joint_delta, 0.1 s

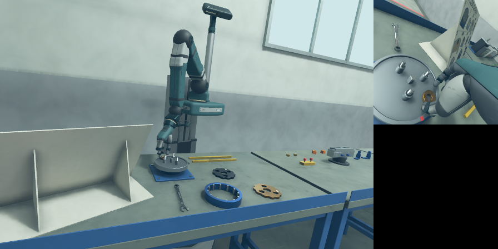R joints 65 46 139 -44 7, 244 -355 78, 8 0 -100, 33 -94 3, 26, tips 15 18 125, 16 75 125, 6 44 74. Torso joints 828. Base. Camera 1010 -874 404, -75 63 -18, 63 77 10

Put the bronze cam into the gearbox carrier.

R500516494490500501t500500500i500500500m500500500 B500500500
